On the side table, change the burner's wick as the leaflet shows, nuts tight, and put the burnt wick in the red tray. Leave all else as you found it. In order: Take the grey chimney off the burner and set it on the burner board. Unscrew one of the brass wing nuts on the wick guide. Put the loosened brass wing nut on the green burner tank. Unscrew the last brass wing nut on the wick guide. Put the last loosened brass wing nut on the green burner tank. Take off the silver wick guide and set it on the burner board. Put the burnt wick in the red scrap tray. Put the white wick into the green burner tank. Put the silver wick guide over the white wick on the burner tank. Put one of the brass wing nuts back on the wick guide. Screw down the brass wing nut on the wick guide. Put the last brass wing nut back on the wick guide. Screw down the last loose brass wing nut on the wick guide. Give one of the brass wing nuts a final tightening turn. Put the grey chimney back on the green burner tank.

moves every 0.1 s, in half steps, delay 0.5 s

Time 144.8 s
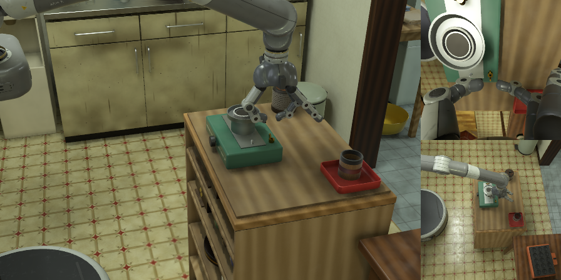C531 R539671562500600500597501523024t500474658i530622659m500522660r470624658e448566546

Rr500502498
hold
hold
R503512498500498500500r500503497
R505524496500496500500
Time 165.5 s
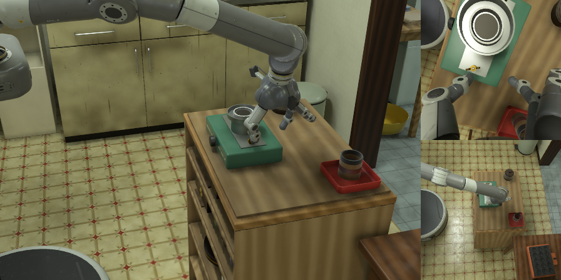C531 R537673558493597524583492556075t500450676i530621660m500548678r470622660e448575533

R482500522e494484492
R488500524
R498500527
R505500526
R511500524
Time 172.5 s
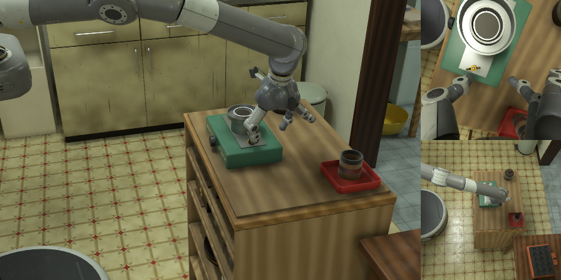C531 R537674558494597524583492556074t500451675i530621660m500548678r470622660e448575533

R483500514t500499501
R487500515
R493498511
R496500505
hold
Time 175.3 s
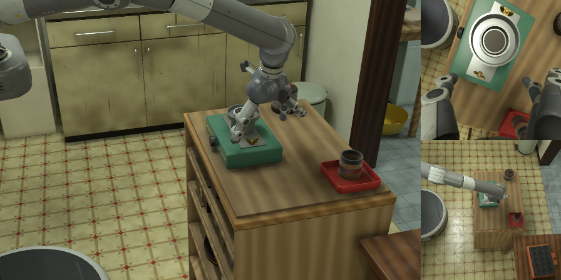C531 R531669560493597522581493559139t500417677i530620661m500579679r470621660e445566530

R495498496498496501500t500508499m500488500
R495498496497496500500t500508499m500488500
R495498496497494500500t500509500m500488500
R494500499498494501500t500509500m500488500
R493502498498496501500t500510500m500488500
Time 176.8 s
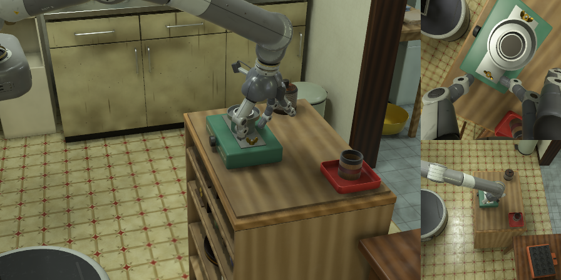C531 R527668557489598515571498570052t500453676i530620661m500528678r470621660e444563532

Rt500506498i500503497m500490496r500503498
Rt500503500i500505496m500500499r500504496
Rt500506499i500504496m500493498r500503497
Rt500511497i500501499m500487495r500497503
Rt500501500i500504496m500501501r500501499
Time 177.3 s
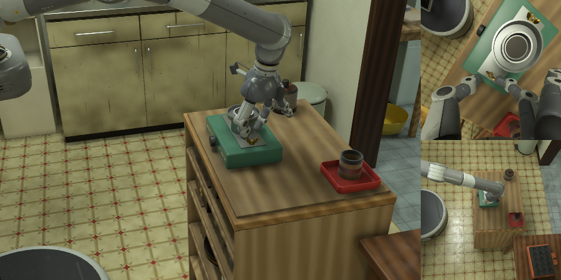C531 R526669557487598512567499574027t500470676i530620661m500520678r470621660e445563532

R498500501t500499501i500505496m500508503
R498510501500494500500i500505496
R501520502500490500500i500505496
R501524502
R501520502
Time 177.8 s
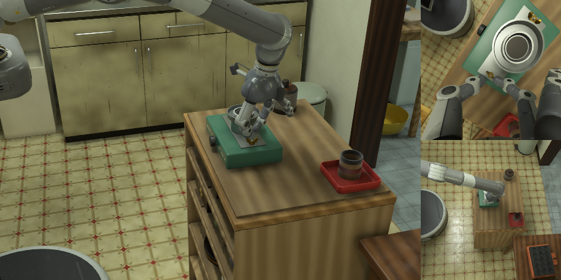C531 R526670557487598512567500574004t500481674i530619662m500508674r470622659e445563533

R498514501i500501499
R498512501500502500500
R500506500500514500500
R500502500500526500500e495496486
R499500498500532500500
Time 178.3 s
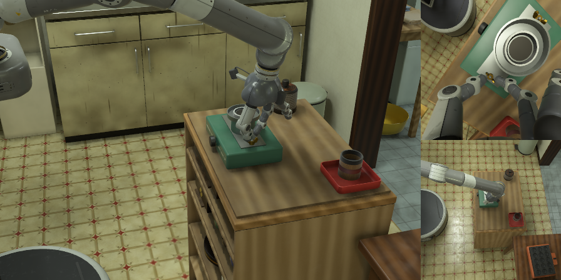C531 R526673557486598511564500577017t500478676i530624658m500519678r470624657e446565533

R499500498500534500500
R500498500500532500500
R498498501502532499500
R498500501502534499500
R498500501500534500500
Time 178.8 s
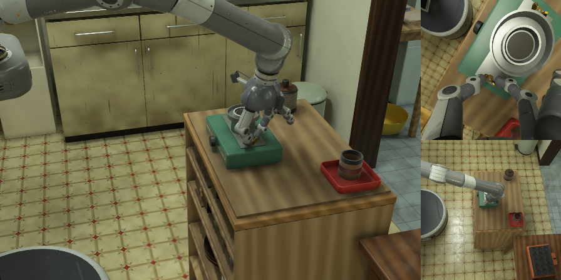C531 R526676557488598513574500568018t500478676i530624657m500519678r470624657e445566532

R498500501500532500500
R500500500500532500500
R498500501500534500500t500502499
R498500501500534500500m500499499
R498500501500532500500
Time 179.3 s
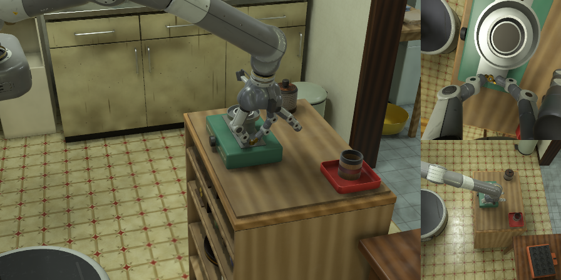C531 R526676557493598516590500544019t500477676i530625657m500520678r470624657e444563530

R500500500500532500500
R501500502500534500500e494490495
R501500502500534500500m500498499
R498500501502532499500t500503499i500499500m500496499
R498500501502532499500t500506498i500496503m500491497r500495504
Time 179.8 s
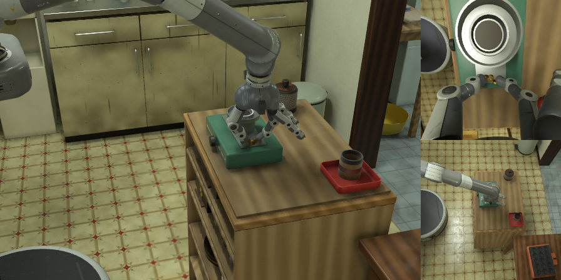C531 R525676557498598517599500510020t500477676i530625657m500521678r470624657e442558530

R500500500500534500500t500509497i500493506m500486495r500493506
R501500502500532500500t500510497i500492506m500484495r500492506
R500500500499520498500i500492506m500486495r500492506
Rt500509497i500492506m500488495r500492506
Rt500507498i500492505m500491497r500492505
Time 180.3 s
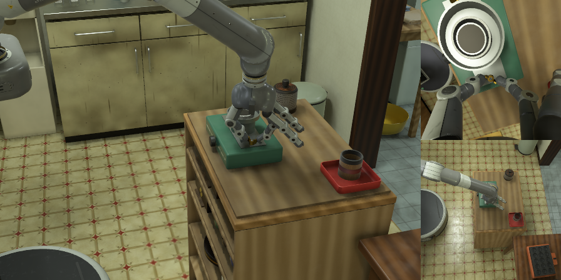C531 R525676557504598517598500479021t500477676i530623658m500521678r470624657e440554529

Rt500509497i500492505m500488496r500492505
Rt500517494i500492505m500477490r500492505
Rt500525489i500493504m500465482r500494504
Ri500492504r500493504
Rt500525489i500492504m500468483r500492504
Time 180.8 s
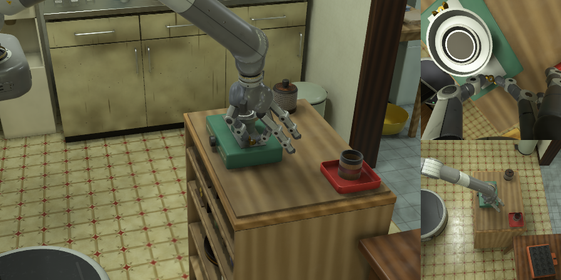C531 R525676557507598516593500462017t500478676i530613666m500519678r470613666e440552531

Ri500494503m500471484r500493504
Rt500522490i500496502m500472485r500495503
Rt500516494i500498501m500479490r500498501
R502498496t500505498i500501500m500493497r500501499
R502496496500502503500t500499500i500502499m500501500r500503498
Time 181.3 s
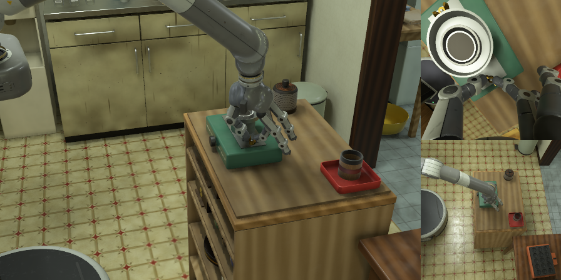C531 R525676557507598516593500463006t500481675i530602673m500511675r470603672e440552531

Rt500498500m500502500
R502498499t500497500m500504500
Rt500497500m500504500
R500500500500498500500t500498499m500503500
R500500500500486500500m500502500
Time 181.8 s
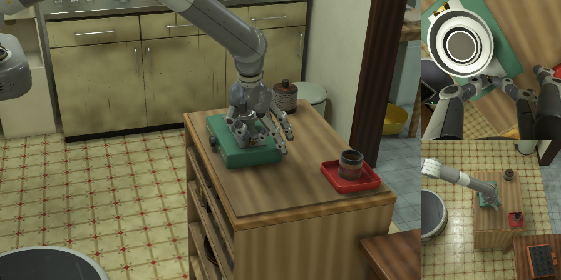C531 R525676557508598516593499463006t500482675i530596675m500511676r470596676e440552531

R500498500500476500500
R500484500500478500500t500501500
R500466500500484500500t500500501i500508496m500502500r500507496
R498450501t500499501i500517490m500504501r500516491
R498446504500496500500t500501501i500525483m500503502r500525483
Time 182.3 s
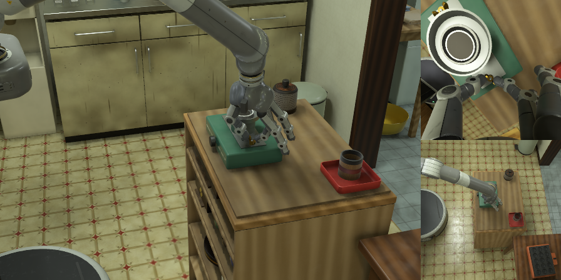C531 R525675557507598516593500464015t500477675i530598674m500516676r470599674e440552531

R497448515494486499500t500502499i500518487m500497500r500518487
R492458526492472499500t500501500i500512491m500500501r500511491
R489468541490466497500t500505499i500502498m500493498r500502498
R488478547489466496500t500500501i500502499m500502501r500502498
R488486553488466497500t500503499i500498502m500494498r500499501
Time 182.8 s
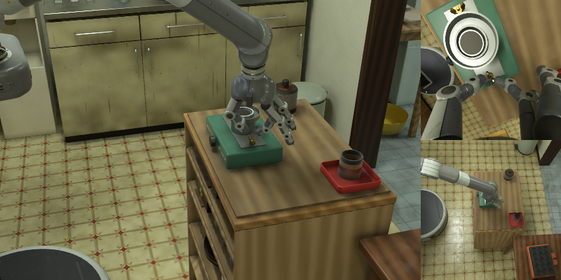C531 R525667557505598517598499478018t500477675i530609669m500519676r470609669e438548530

R486490554488464497500t500498501i500502499m500504502r500502499
R486494554489464496500e499490528
R485498552489466496500
R487500551489466496500
R486504554490466497500i500502498m500501500
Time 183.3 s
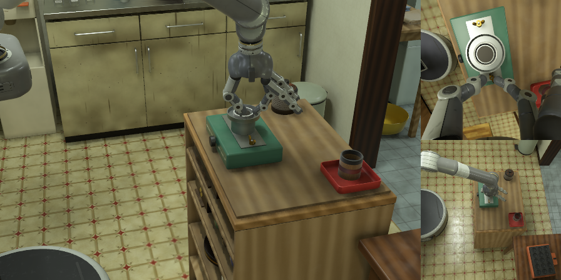C531 R523658565504599511600496502012t500480675i530623658m500516676r470623658e436543536

R486510554490466497500
R487514551489466496500
R485520549489466496500
R486526547489466496500i500503497
R489534539489466496500
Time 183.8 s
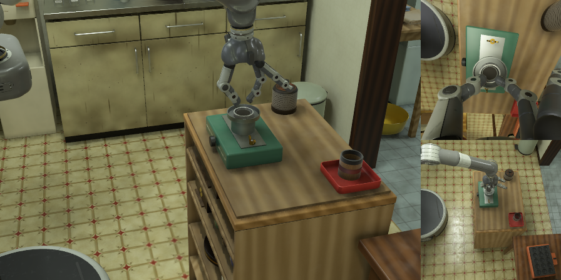C531 R520657579506600501593494536017t500479676i530623659m500519678r470625657e436539545

R492538529489468496500
R494536518492474496500
R496528508495482496500
R500514503
R500502503500498500500
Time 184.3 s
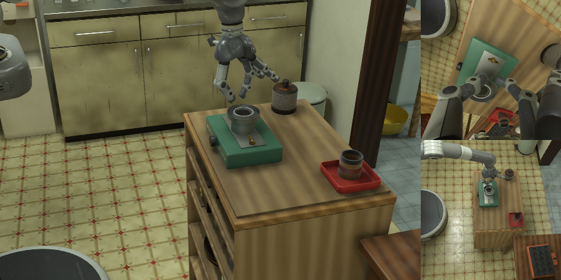C531 R516662594510599493574497567018t500479676i530623659m500520678r470625657e437541557

hold
R500500500
hold
hold
R499506498499488498500e503504490
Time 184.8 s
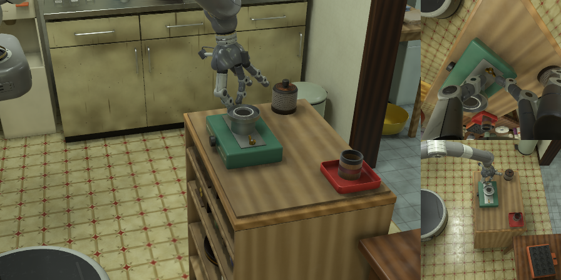C531 R515670597514598490561500579018t500479676i530622659m500520678r470625657e439543560

R500512497497480500500
R500520497498484501500
R500524500
R500522500500498500500
R500514500502502499500
R500506500502514499500
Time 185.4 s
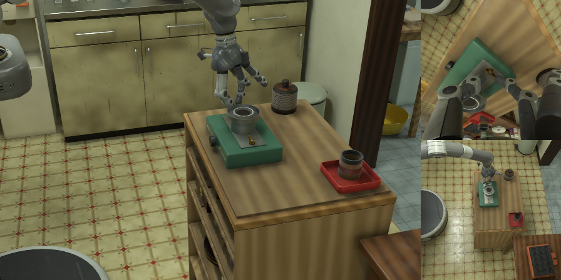C531 R515671597515598490555500584018t500479676i530622659m500520678r470625657e439544559

R500502500500528500500
R501500502500534500500
R501500502500534500500
R498500501500534500500
R500500503500534500500
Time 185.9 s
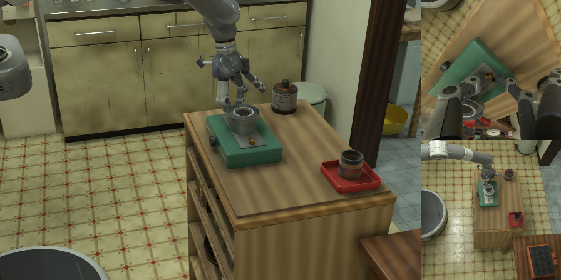C531 R515676597515598490556500583018t500478676i530622659m500520678r470625657e441547559

R501500502500534500500
R501500502500532500500
R501500502500532500500m500499499
R500500500500534500500t500502499
R500500503500534500500m500498499
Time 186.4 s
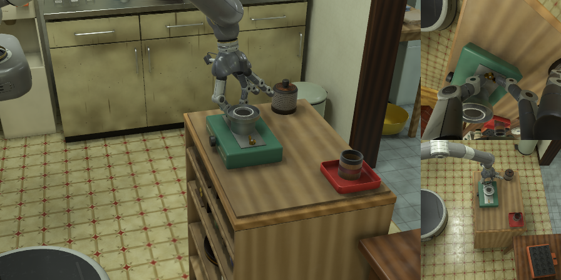C531 R515675597511598486579500561020t500477676i530622659m500520678r470625657e441548564

R500500503500534500500e506512508
R501500502500534500500i500502498
R501500502500534500500t500505498i500501499m500494498r500498501
R501500502500534500500t500508497i500498502m500489496r500495505
R501500502500534500500t500511496i500494505m500486495r500493506
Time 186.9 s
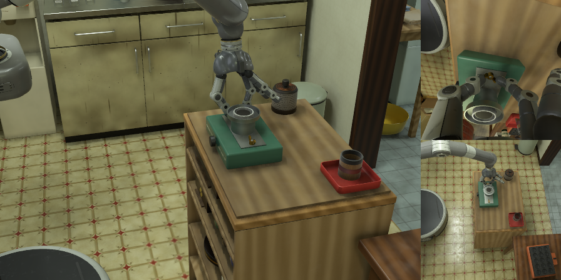C531 R515675597506598484593500535021t500477676i530622659m500521678r470625657e441549567

R501500502500534500500i500492507m500485495r500492506
R501500502500532500500t500512496i500491507m500485494r500492506
R501500502500520500500t500511496i500493505r500492506
Ri500495503m500486495r500492505
Ri500497502r500492505
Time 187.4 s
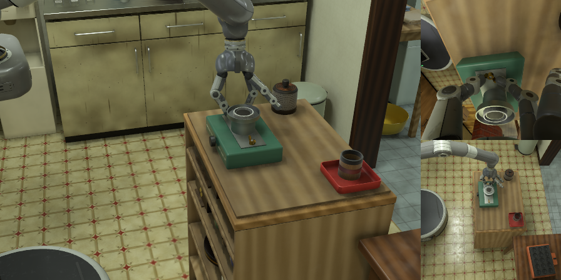C531 R515676597501598482600500504020t500477676i530620661m500520678r470622659e442552569

Rt500513495i500497502m500482493r500492505
Rt500521492i500497502m500471487r500492505
Rt500525489i500498501m500465482r500492504
Ri500498501
Rt500524489i500498501m500469484r500496502
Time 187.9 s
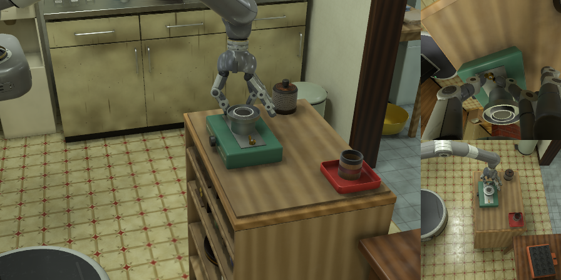C531 R515676597497598483599500486018t500478676i530609670m500519677r470608669e443554571

Ri500496502r500496502
hold
Rt500517493i500498501m500476489r500498501
R501496502t500506498i500501499m500492497r500501499
Rt500499500i500503499m500501500r500502499
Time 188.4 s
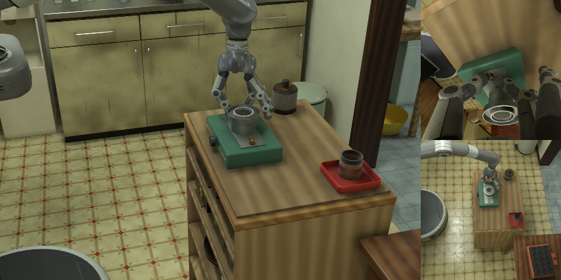C531 R515676597498598483599500486008t500482674i530605672m500514676r470598675e443554571

R501496502t500498500m500502500
Rt500497500m500503500
Rt500498499
R500498500500498500500i500499500
R500500500500486500500
R500498500500474500500i500501499
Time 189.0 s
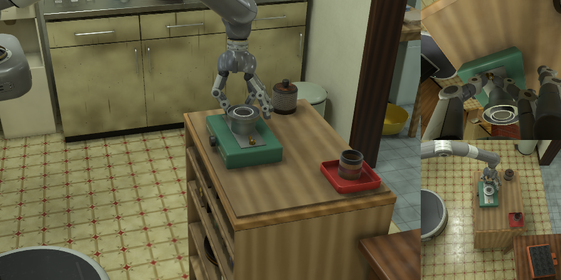C531 R515676597498598483599500486012t500480675i530606672m500516676r470597675e443554571

R497482500500478500500i500501499
R500464500500486500500i500503498r500504498
R500450500500492500500t500499501i500511493m500503501r500515492
R500446500502498499500t500494501i500514490m500508501r500519489e486470488
R506452505511510494500t500485501i500512491m500516501r500516489e488468474
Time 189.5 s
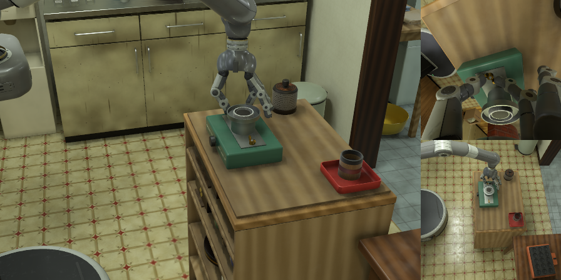C531 R515675597499598482600500493016t500478675i530604672m500518676r470598675e443553571

R512464509520520490500t500478501i500505496m500523501r500510492e487470464
R518476516524522489500t500473501i500505496m500527501r500508493
R523486523526522488500t500471500i500505496m500528500r500511491
R527492525527522486500t500473500i500505496m500525500
R527496525527522486500i500505496m500517500r500505496
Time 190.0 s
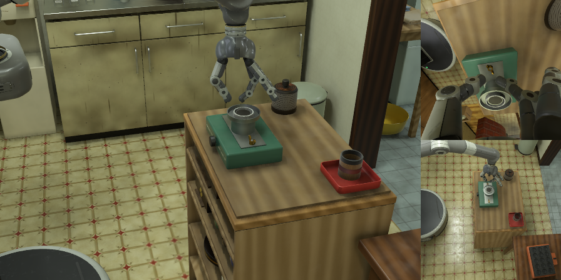C531 R516664598502599484600499502023t500476675i530616665m500522677r470613666e440546569

R526498523527522486500r500501499
R527500528527522486500
R527502525527522486500r500501499
R527504525529522485500
R527508525528524483500
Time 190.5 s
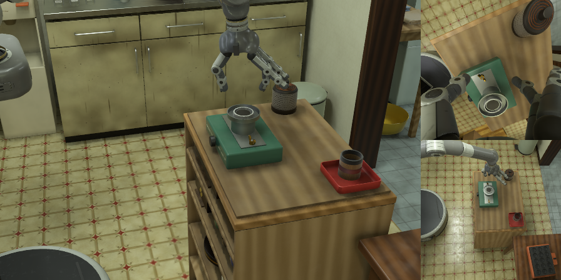C531 R522659604514599508597488477102t500437676i530622659m500562678r470625657e437541559

R527508525526524485500
R525510526527522486500
R525512526527522486500
R525514526526522485500
R527514528528522483500
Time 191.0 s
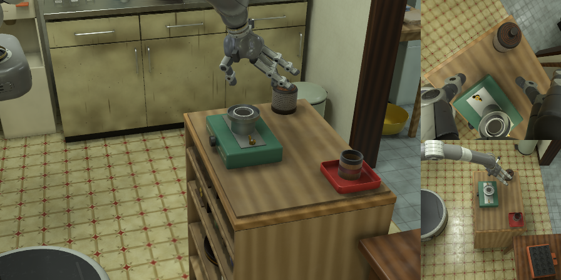C531 R530660612530591527587485454109t500433676i530625657m500565678r470623658e438541553

R525516526528522483500
R526518523526522485500
R526520523526522485500
R523522523526522485500
R519520518523518487500
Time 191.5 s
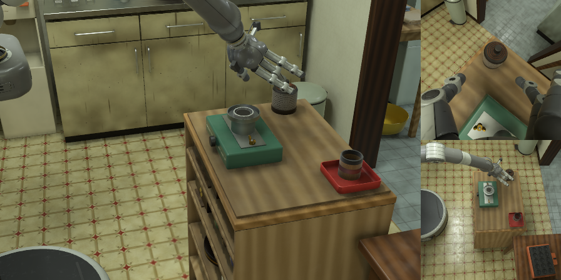C531 R538662619548578540573488433110t500433676i530625657m500565678r470623658e440545551

R514518512517514492500
R508510504509508495500
R501504502
hold
hold
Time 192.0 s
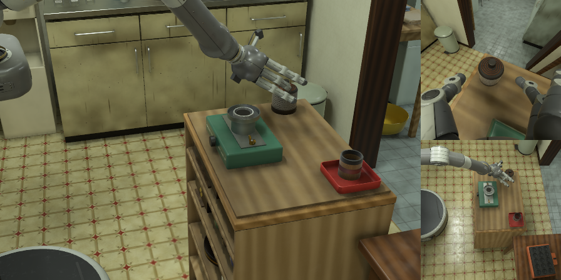C531 R544666625564562544559497419110t500433676i530625657m500565678r470623658e443552553

hold
Rt500498500i500498501m500501500r500500499
Rt500492502i500491508m500508501r500493506
Rt500487502i500479514m500514501r500480513
Rt500479500i500472518m500515501r500479514
Rt500484499i500477513m500516499r500476512
